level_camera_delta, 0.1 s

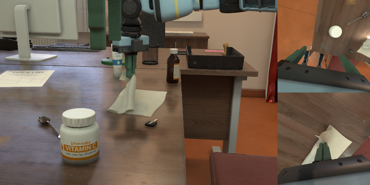R -25 214 1011, -1 100 0, 83 1 56, 2. L -47 46 491, 0 100 0, 11 0 99, 110. Camera 283, 0 26 96, 100 -1 0

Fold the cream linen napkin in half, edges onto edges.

R509494500500500500502 L500500500
